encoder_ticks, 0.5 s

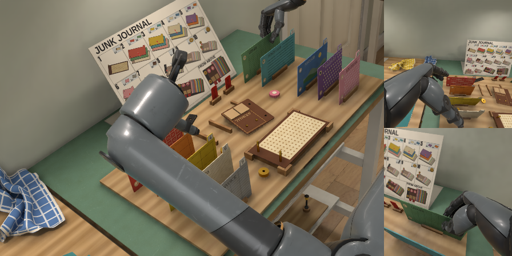R joints 21 68 -10 86 -97 60 -156, 614 -332 903, 3 47 -88, 98 -19 -7, 6, tips 17 35 123, 24 57 125, 6 58 125, -14 58 121. L joints 11 74 25 91 -82 87 -154, 503 377 1088, -2 -61 -79, -98 -12 12, 96, tips 17 13 122, 29 -106 123, 6 -107 125, -18 -107 121. Torso joints 555. Base. Camera 58 865 1581, 49 -63 -61, -84 -52 -14
2293,2826,1939,3022,943,2732,278,6,17,35,123,24,57,125,6,58,125,-14,58,121,2172,2888,2329,3078,1118,3036,291,96,17,13,122,29,-106,123,6,-107,125,-18,-107,121,555,0,0,2048

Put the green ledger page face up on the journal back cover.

2293,2826,1939,3021,943,2732,278,0,20,60,114,23,40,119,6,48,122,-13,49,120,2172,2888,2329,3078,1118,3036,291,96,17,13,122,29,-106,123,6,-107,125,-18,-107,121,555,0,0,2048
